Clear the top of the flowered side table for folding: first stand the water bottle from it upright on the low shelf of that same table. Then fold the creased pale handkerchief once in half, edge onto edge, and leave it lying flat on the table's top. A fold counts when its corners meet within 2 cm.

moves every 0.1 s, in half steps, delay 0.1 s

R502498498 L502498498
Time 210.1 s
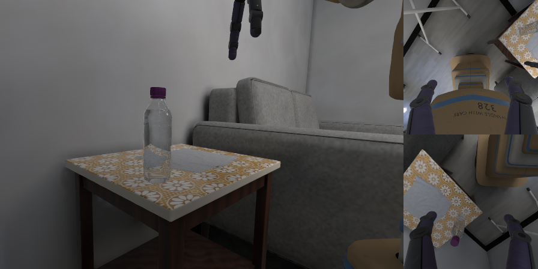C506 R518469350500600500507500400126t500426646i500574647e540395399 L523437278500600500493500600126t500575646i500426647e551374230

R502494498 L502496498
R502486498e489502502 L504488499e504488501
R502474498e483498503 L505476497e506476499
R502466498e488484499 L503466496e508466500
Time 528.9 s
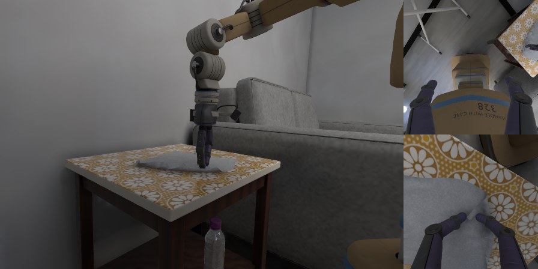C506 R505533385500600500472500404013t500485646i500515646e539433414 L523433278500600500493500600126t500575646i500426647e556367228

hold
hold
Rt500499500
hold
hold
R502498498
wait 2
R500498500
hold
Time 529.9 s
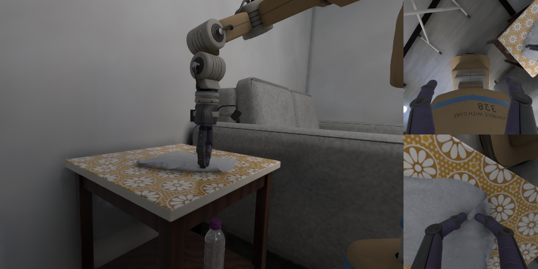C506 R505533385500600500472500404014t500485646i500515646e539433414 L523433278500600500493500600126t500575646i500426647e556367228

hold
R502496498
Rt500505500i500496500
R501496496
R499496494t500505500i500496500
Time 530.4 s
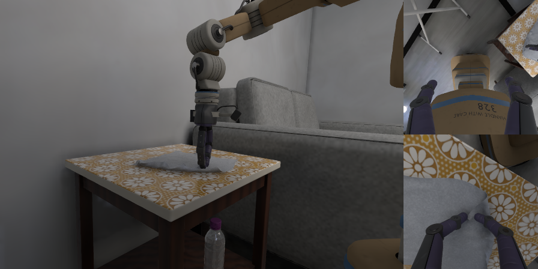C506 R505533385500600500472500404008t500488646i500513646e539433414 L523433278500600500493500600126t500575646i500426647e556367228

R500496492t500505500i500495500
R500496492t500505500
Rt500505500i500495500
Rt500505500i500495500
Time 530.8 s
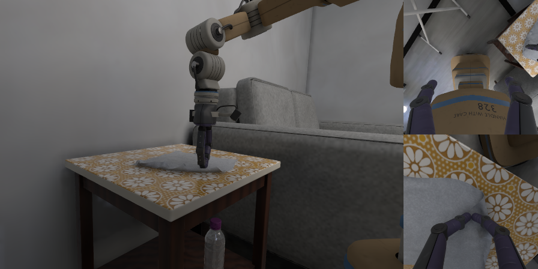C506 R505533384500600500472500404000t500493646i500509647e538433413 L523433278500600500493500600126t500575646i500426647e556367228

Rt500505500i500495500
Rt500505499i500493499
Ri500492499
Rt500506498i500492497
Rt500510496i500487494
Rt500513494i500482491
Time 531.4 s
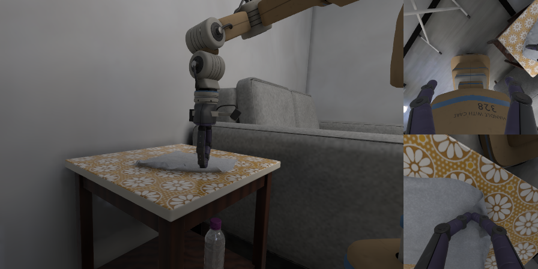C506 R505533384500600500472500404000t500496647i500507648e538433413 L523433278500600500493500600126t500575646i500426647e556367228

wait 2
R502492498t500511495i500484493
R502484500t500510495i500486493
R502478500t500509496i500487494
R502478498
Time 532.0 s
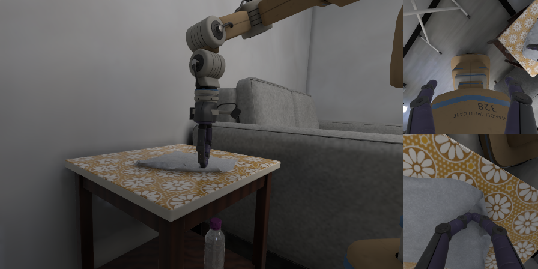C506 R505531384500600500472500404000t500496647i500508648e539432414 L523433278500600500493500600126t500575646i500426647e556367228

R500478498i500487494
R500480498t500508496i500488494
Rt500499499i500496498
hold
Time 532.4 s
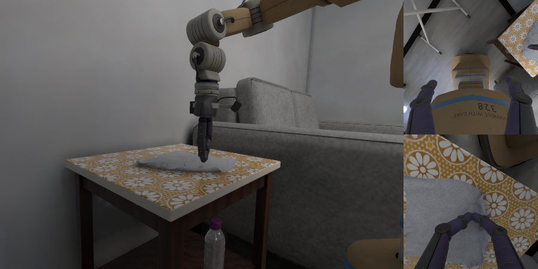C506 R505528384500600500472500404000t500496647i500508648e540431414 L523433278500600500493500600126t500575646i500426647e556367228

hold
Rt500503499i500494498
Rt500504498i500493497
hold
Ri500495498
Ri500494497
hold
Rt500503498
hold
Rt500504498i500493497
R503490496500502502500t500500499i500498498
R506478493495504503500t500484501i500514501
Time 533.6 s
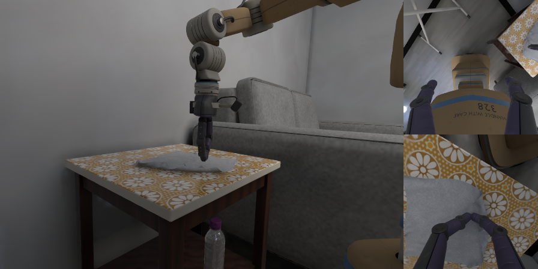C506 R505528384500600500472500404000t500494646i500506647e540431414 L523433278500600500493500600126t500575646i500426647e556367228

R509476486491512504500t500471501i500531501
R516484475486520507500t500470500i500535500
R519492469484526509500t500477499
R521496470482526508500
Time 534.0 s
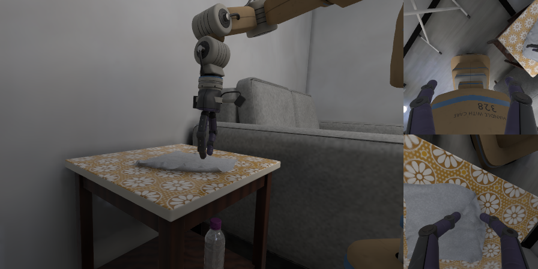C506 R507525380495600493462491408055t500464647i500536648e547432417 L523433278501600500493500600126t500575646i500426647e556367228

R518504473482526508500
R515516477484524509500t500499500i500501500
R512522482486520507500
R508524489489512504500
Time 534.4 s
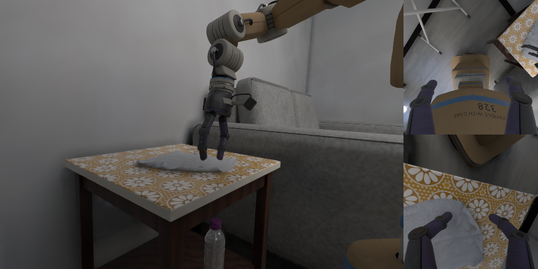C506 R510526375488598483448480417071t500456646i500543647e553434420 L523433278501600500493500600126t500575646i500426647e556367228

R503516495493506503500
R503506496
R502498498
hold
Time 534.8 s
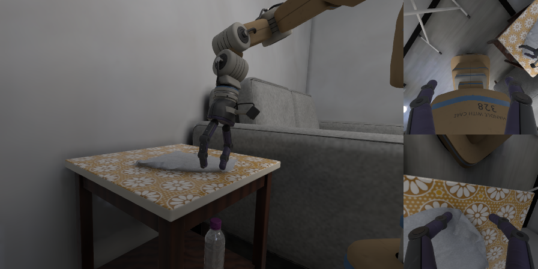C506 R510530373485597479444474421070t500456646i500543647e556435420 L523433278500600500493500600126t500575646i500426647e556367228

hold
R497498493
R493498486500502500500
R489498483
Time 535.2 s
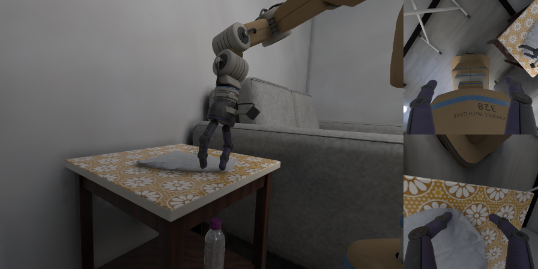C506 R510530373485597479444474421070t500456646i500543647e555435420 L523433278500600500493500600126t500575646i500426647e556367228

R489496483
R489496485
R489496485
R486496487
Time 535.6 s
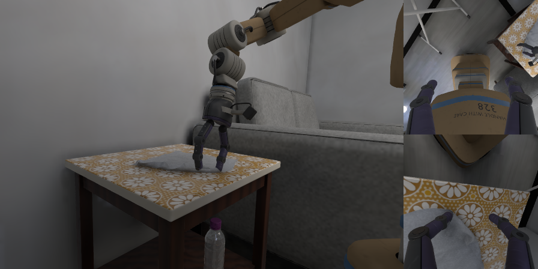C506 R507530369485597479443474422070t500456646i500543647e550435418 L523433278500600500493500600126t500575646i500426647e556367228

R486496487
R488494487
R488494489
R491496492
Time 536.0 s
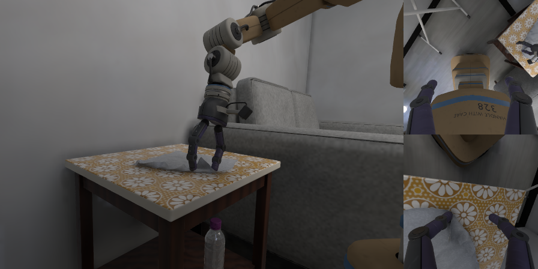C506 R504530367485597479443474422070t500456646i500543647e546435417 L523433278500600500493500600126t500575646i500426647e556367228

hold
hold
R502496500
hold
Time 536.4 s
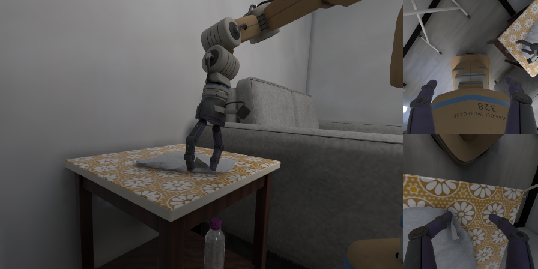C506 R503530367485597479443474422070t500456646i500543647e545435417 L523433278500600500493500600126t500575646i500426647e556367228

hold
R499498504t500503500i500497500
R496498511t500512500i500488500
R493498513
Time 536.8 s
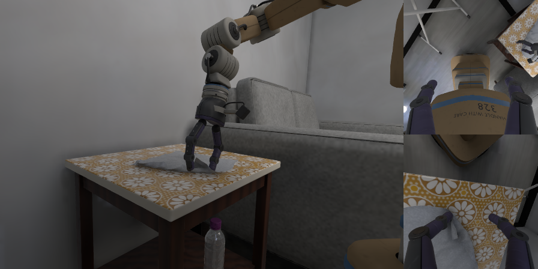C506 R503530368485597479443474422062t500461646i500539647e546435417 L523433278500600500493500600126t500575646i500426647e556367228

R493498513500500502500t500511500i500489500
R493498513t500507499i500490498
R493498513t500503500i500496500
R493498513t500508498i500489497
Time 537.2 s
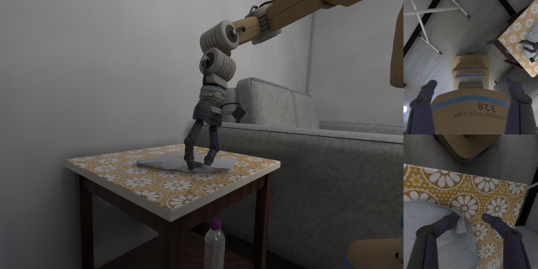C506 R501531371484596479443474422039t500472646i500527646e547435417 L523433278500600500493500600126t500575646i500426647e556367228

R493498513t500499500i500501500
R491498512t500498500
R492498511
Ri500502501
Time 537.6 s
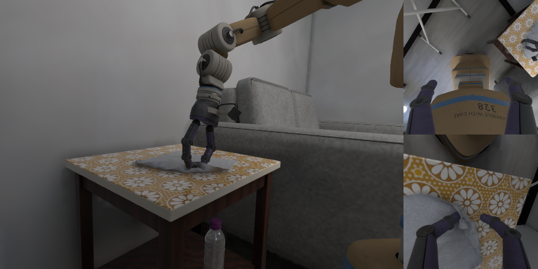C506 R499531373484596479443474422038t500472646i500526646e547435417 L523433278500600500493500600126t500575646i500426647e556367228

R500496502
hold
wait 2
R504496503t500504500i500495500
R505496505
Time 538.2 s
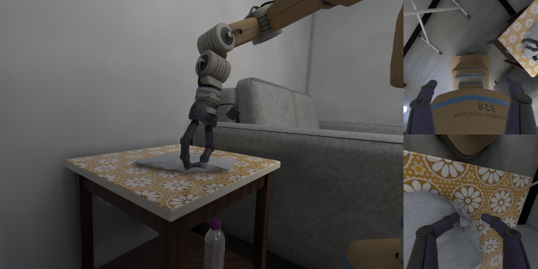C506 R499531374484596479443474422039t500472646i500528647e547435417 L523433278500600500493500600126t500575646i500426647e556367228

R505496505t500504500i500495500
R505498505t500504500i500495500
R505498505t500504500i500495500
R505496507t500504500i500495500
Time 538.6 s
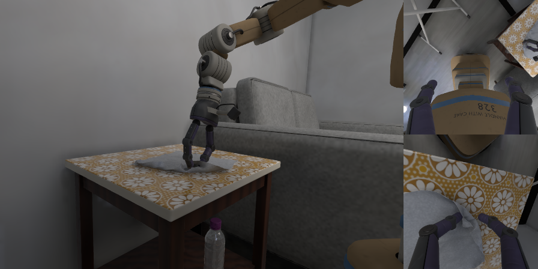C506 R500531376484596479443474422026t500478646i500520647e549435418 L523433278500600500493500600126t500575646i500426647e556367228

R505496507t500504500i500495500
R505496505t500504500i500495500
R507496506t500504500i500495500
R507496506t500504500i500495500
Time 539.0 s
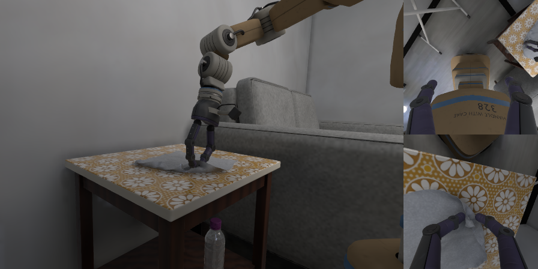C506 R501531377484596479443474422016t500482646i500515647e550435418 L523433278500600500493500600126t500575646i500426647e556367228

Rt500504500i500495500
Rt500504500i500495500
Rt500504500i500495500
Rt500504500i500495500
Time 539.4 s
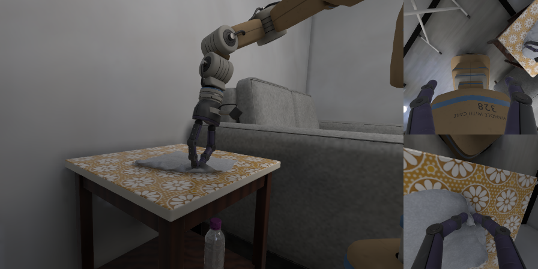C506 R501531378484596479443474422006t500487646i500510647e551435419 L523433278500600500493500600126t500575646i500426647e556367228

Rt500504501i500495500
Rt500504501i500494500
Rt500505500i500494500
Rt500507499
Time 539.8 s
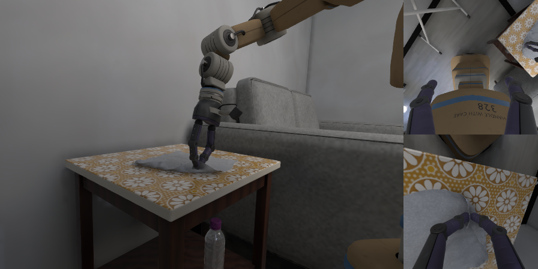C506 R501531378484596479443474422000t500491647i500506648e551435419 L523433278500600500493500600126t500575646i500426647e556367228

Rt500504499i500495498
Rt500508497i500489495
Rt500512495i500483492
Rt500513494i500481491
hold
R500490500t500511495i500483492
R500482500i500484493
R502478498t500510495i500485493
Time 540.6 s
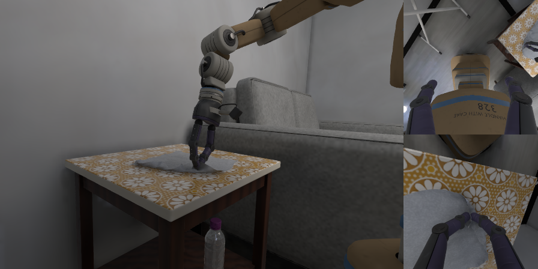C506 R501530378484596479443474422000t500492648i500506649e551435419 L523433278500600500493500600126t500575646i500426647e556367228

R502478498t500510496i500486494
R502478498t500509496
R500478498
R502482500i500487494
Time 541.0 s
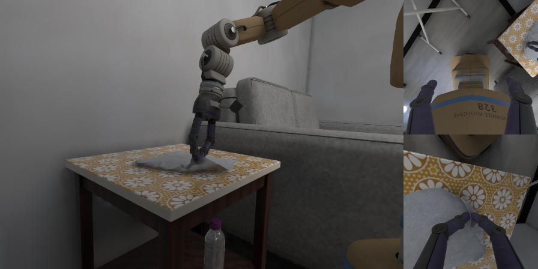C506 R501526378484596479443473422000t500491648i500506649e553434419 L523433278500600500493500600126t500575646i500426647e556367228

hold
hold
hold
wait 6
R501496494504492499500
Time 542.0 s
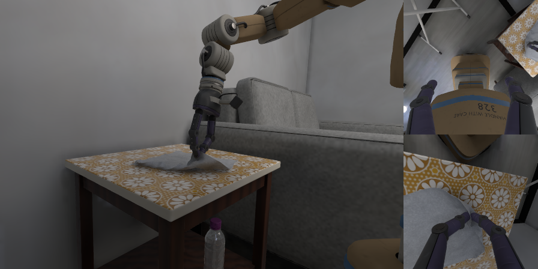C506 R501525378484596479443474422000t500491648i500506649e553434420 L523433278500600500493500600126t500575646i500426647e556367228

R502494492510484500500
R502494490514478501500e471488492
R502494488516474499500
R503492486516470499500
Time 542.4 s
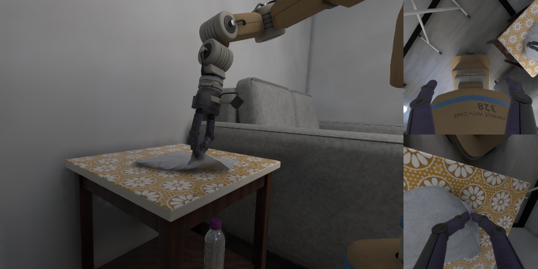C506 R501524377486598483451478415000t500491648i500506649e550433418 L523433278500600500493500600126t500575646i500426647e556368228

R505492487518468500500
R505492487518468500500
R503494486518468500500
R503496486518468500500
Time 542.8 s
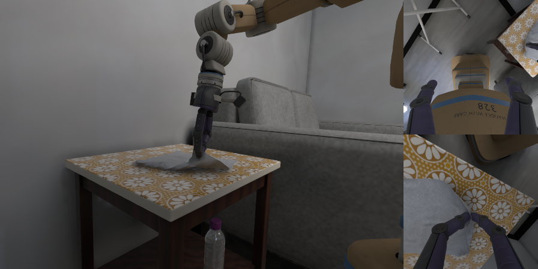C506 R502524375489599493472490405000t500491648i500506649e542431415 L523433278500600500493500600126t500575646i500426647e556368228

R505498487518466500500
R505498485518468500500
R505500485519468498500
R505502485518468500500
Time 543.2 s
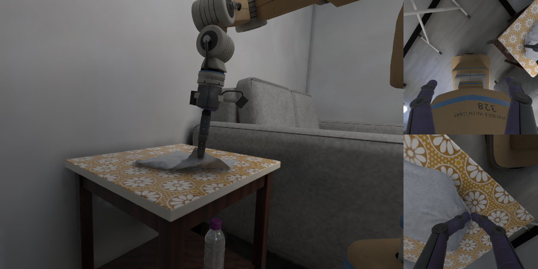C506 R503524372490599505498505400000t500491648i500506649e531429408 L523433278500600500493500600126t500575646i500426647e556368228

R505504487518468500500e456496464
R507508485518468500500e455496462
R507510485518468500500
R507512485518468500500
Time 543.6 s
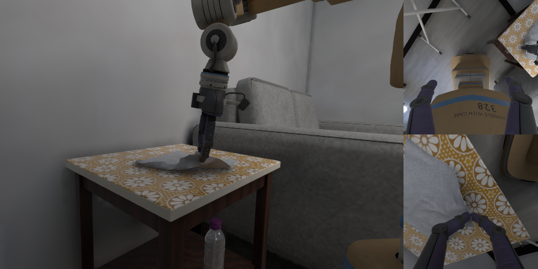C506 R503525370488598514519516403000t500492648i500506649e524429403 L523433278500600500493500600126t500575646i500426647e556368228

R507514485518468500500
R507514485518468500500
R507514485516470499500
R506510489514476501500e469504455
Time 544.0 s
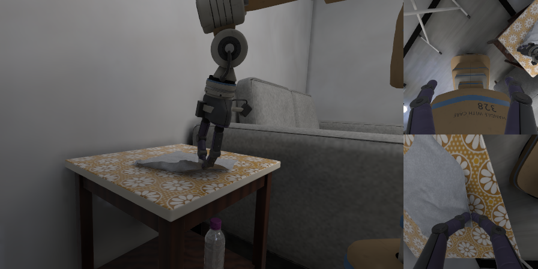C506 R504529367484596524543529415000t500492648i500506649e514432390 L523433278500600500493500600126t500575646i500426647e556368228

R506506491510480500500e475494456
R503502495506488499500e484490470
hold
hold
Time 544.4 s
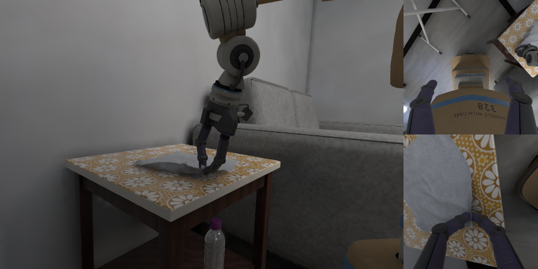C506 R505531366481594528553534422000t500492648i500506649e510431384 L523433278500600500493500600126t500575646i500426647e556368228

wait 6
Rt500507497i500490496
Rt500499498i500500497
Rt500491498i500510498
Rt500488499i500514499
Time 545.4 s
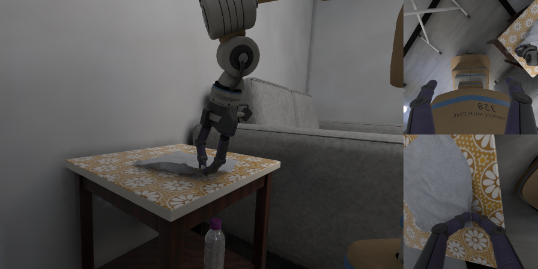C506 R505531366481594528553534422000t500491647i500507647e510431384 L523433278500600500493500600126t500575646i500426647e556367228

Rt500489500i500514500
Rt500495500i500508500
Ri500503500
hold
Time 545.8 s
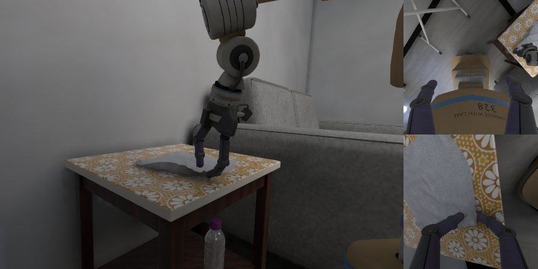C506 R505531366481594528553534422024t500479646i500520647e510431384 L523433278500600500493500600126t500575646i500426647e556367228

R502488500
R502474500
R497462504496506499500
R490456510487514495500
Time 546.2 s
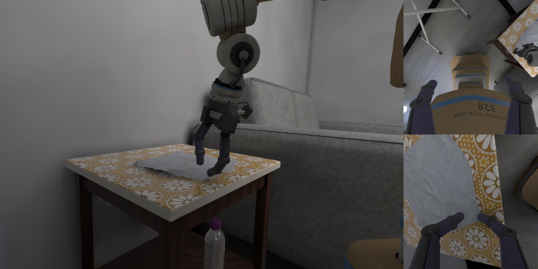C506 R505529366481594528553534422025t500479646i500521647e511429385 L523433278501600500493500600126t500575646i500426647e556367228

R484458517480520490500
R481462521476522489500
R479466520476522489500
R479468520476522489500
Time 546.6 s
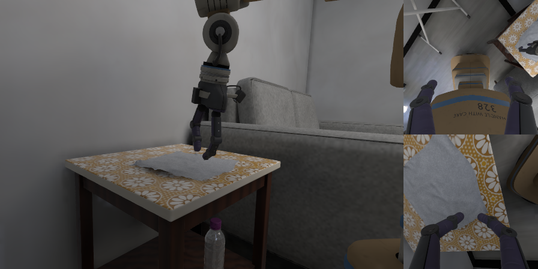C506 R502520369491598516542518411025t500479646i500521647e524422401 L523433278501600500493500600126t500575646i500426647e556367228

R482470519478520489500
R487474516482518490500
R490480510487512493500
hold
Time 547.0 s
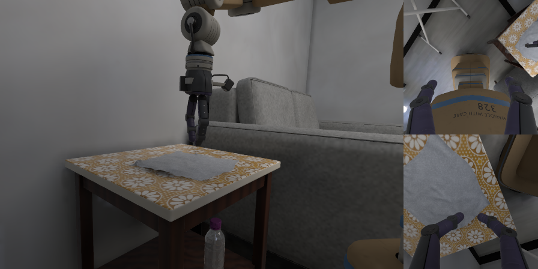C506 R498515373499600501530502405025t500479646i500521647e531422407 L523433278500600500493500600126t500575646i500426647e556367228

R500494500
hold
hold
R508516491500502500500
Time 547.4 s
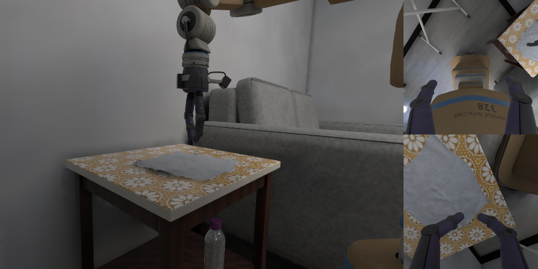C506 R498514373500600500529500404025t500479646i500521647e531421407 L523433278500600500493500600126t500575646i500426647e556367228

R513536484
R517548479
R515550477
R515548479e482536488
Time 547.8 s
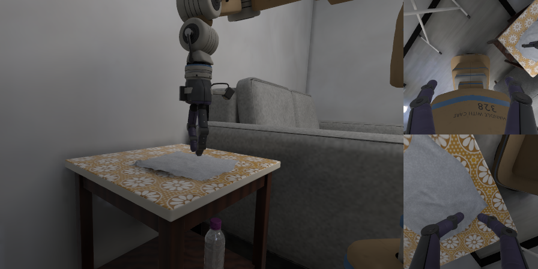C506 R500522370500600500529500404025t500479646i500521647e529425406 L523433278500600500493500600126t500575646i500426647e556367228

R514544482e489536494
R508536489
R503524495
R502512498
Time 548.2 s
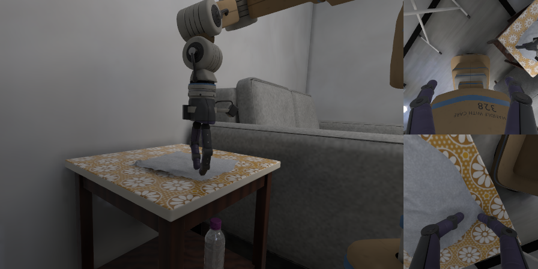C506 R502532367500600500529500404025t500479646i500521647e526431404 L523433278500600500493500600126t500575646i500426647e556368228

R502502498
hold
hold
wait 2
R500498498
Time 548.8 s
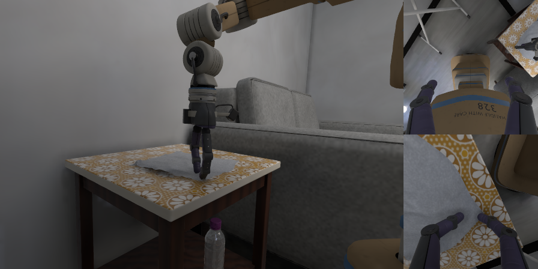C506 R502533367500600500529500404025t500479646i500521647e526432404 L523433278500600500493500600126t500575646i500426647e556368228

R500500498
R502502500
R502500500
R502500500
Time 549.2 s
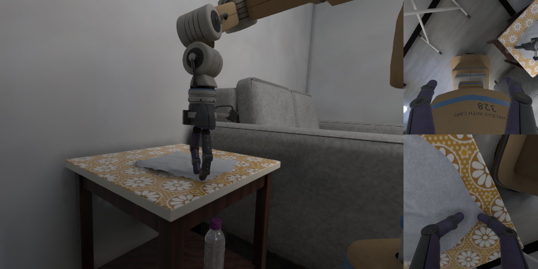C506 R502534367500600500529500404025t500479646i500521647e526433404 L523433278500600500493500600126t500575646i500426647e556368228

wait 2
Rt500505500i500495500
R502500502
R501500506t500505500
R499500506t500504500i500496500
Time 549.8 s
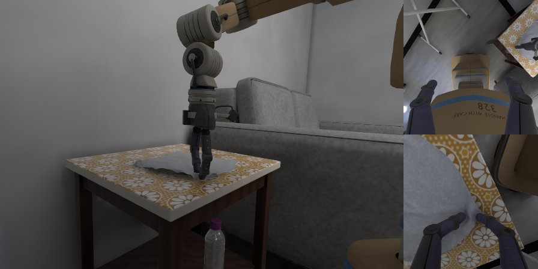C506 R502534367500600500529500404017t500483646i500517646e526433404 L523433278500600500493500600126t500575646i500426647e556368228

R499500506t500504500i500496500
R501498504t500504501i500496501
R501498504i500496501
R499500504t500503499i500495498
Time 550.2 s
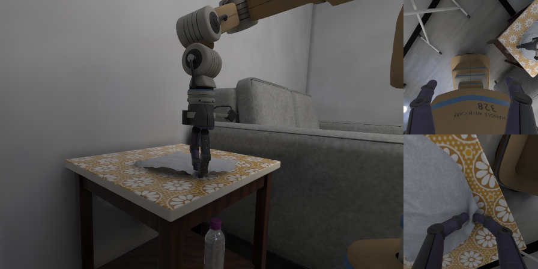C506 R501534369500600500528500404007t500489646i500512647e526433405 L523433278500600500493500600126t500575646i500426647e556368228

R499500506t500513494i500481491
Rt500517492i500476488
R501498504t500512495i500482492
Rt500510495i500484493
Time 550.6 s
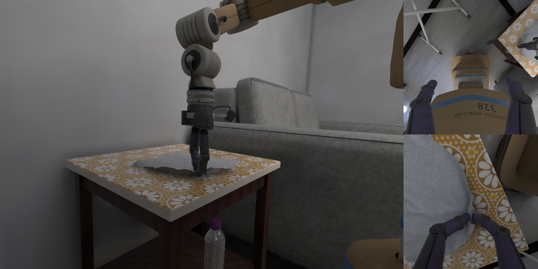C506 R501534370500600500529500404000t500493645i500508645e527433405 L523433278500600500493500600126t500575646i500426647e556368228

Rt500508496i500487494
Rt500506497i500490496
Rt500505498i500492497
Rt500504498i500493497
Rt500504499i500494498
R502492500t500503499i500496499
R501480504500504500500t500502499i500497499
R502466511500510500500t500502499
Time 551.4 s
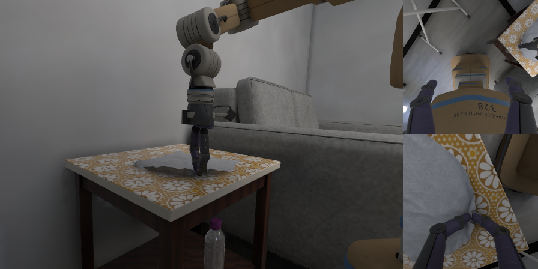C506 R501533370500600500528500404000t500492645i500508646e527433405 L523433278501600500493500600126t500575646i500426647e556368228

R505456515500516502500t500501500i500498500
R508454522498524502500i500499500
R509462526496532499500t500501500
R510470529494536499500
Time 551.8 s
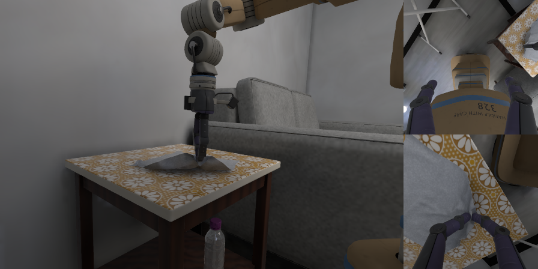C506 R502524375499600498511498401000t500492646i500508646e535429411 L523433278500600500493500600126t500575646i500426647e556368228

R510476529494536501500
R510478529494536501500i500499500
R512480531494536501500i500500501
R512482529494536501500
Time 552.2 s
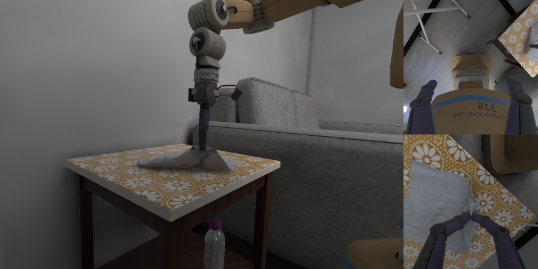C506 R504520381498600494485493401000t500492646i500508646e544430416 L523433278501600500493500600126t500575646i500426647e556368228

R512482529494538501500
R511482527494536501500i500499499
R511484527494534501500
R508486520496526501500
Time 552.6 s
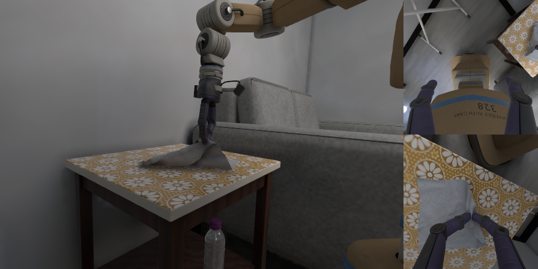C506 R506517387495599489460488409000t500492646i500509647e553431420 L523433278501600500493500600126t500575646i500426647e556368228

hold
R502496500500504500500
hold
hold
